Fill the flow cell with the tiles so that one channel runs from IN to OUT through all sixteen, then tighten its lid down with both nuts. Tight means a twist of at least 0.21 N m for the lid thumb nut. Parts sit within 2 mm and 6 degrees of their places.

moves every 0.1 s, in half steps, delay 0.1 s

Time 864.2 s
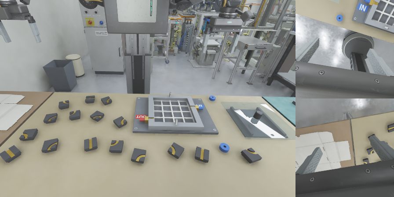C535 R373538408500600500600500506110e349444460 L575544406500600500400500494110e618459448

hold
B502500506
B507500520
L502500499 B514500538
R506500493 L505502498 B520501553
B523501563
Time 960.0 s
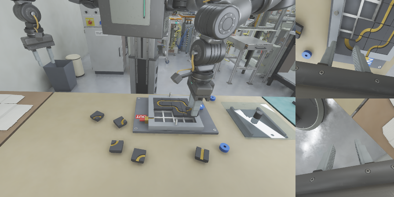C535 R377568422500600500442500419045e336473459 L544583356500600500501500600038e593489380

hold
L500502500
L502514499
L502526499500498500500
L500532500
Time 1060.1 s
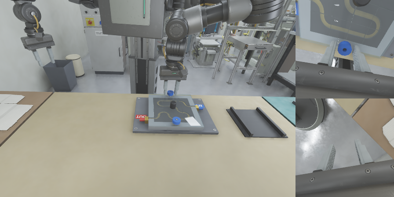C535 R377568423500600500442500419045e336473459 L529589393500600500402500481038e580496374

Re500500500 L500500500500382500500e500494500
L500500500500374500500
L500498500500376500500
Re500500500 L501500502500374500500e500496500
L500500500500374500500
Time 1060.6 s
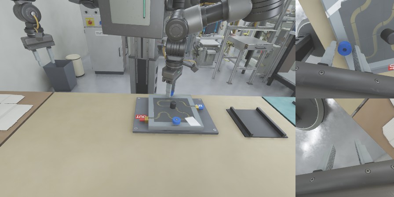C535 R377568423500600500442500419045e336473459 L529589393500600500480500402038e580495373

L500500500498374501500
Re500500500 L500500500498374501500e497494499
L501500502500374500500
L500500500500376500500
Re500500500 L500500500500376500500e497494499
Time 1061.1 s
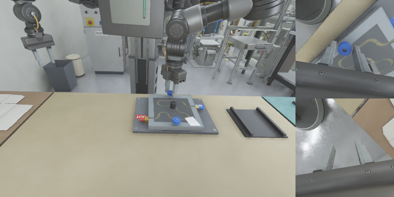C535 R377568423500600500442500419045e336473459 L529589394500600500573500432038e580494373

L500500500500376500500
L500498500500376500500
L498498501500376500500
L500500500500374500500e493496499
L500500500500374500500
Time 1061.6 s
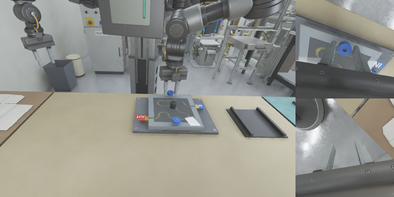C535 R377568423500600500442500419045e336473459 L529589393500600500589500546038e579493373

L500500500500376500500
L501500502500374500500e497492499
L501500502500372500500
L500500500500378500500
L500500500500400500500
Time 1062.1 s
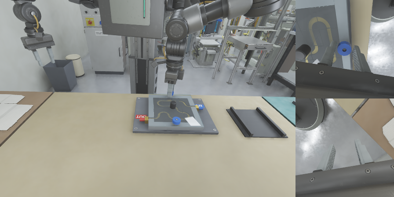C535 R377568423500600500442500419045e336473459 L529589394500600500509500600038e578492373

L500500500500428500500
L500500500500454500500
L500500500500474500479e497492499
L500498500500488500500
L500498500
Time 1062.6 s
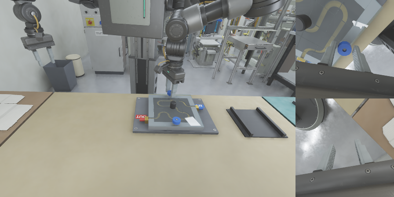C535 R377568423500600500442500419045e336473459 L529590393500600500460500592037e578491373

hold
hold
hold
L500500500500542500500
L500500500500584500500
L500500500500608500500
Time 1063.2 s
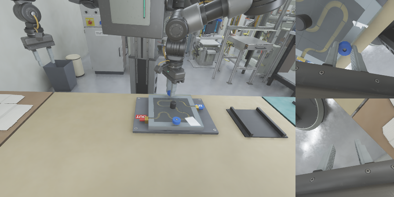C535 R377568423500600500442500419045e336473459 L529589393500600500487500599027e578492373

L500500500500620500500e500500500
L500500500500624500500
L500500500500626500500
L500500500500626500500
L500500500500626500500e500500500
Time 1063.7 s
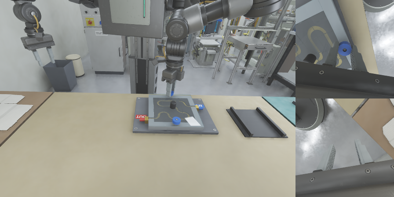C535 R377568423500600500442500419045e336473459 L529589393500600500582500558027e579493373

L500500500500626500500
L500500500500626500500
L500500500500626500500
L500500500500626500500e497500499
L500500500500626500500
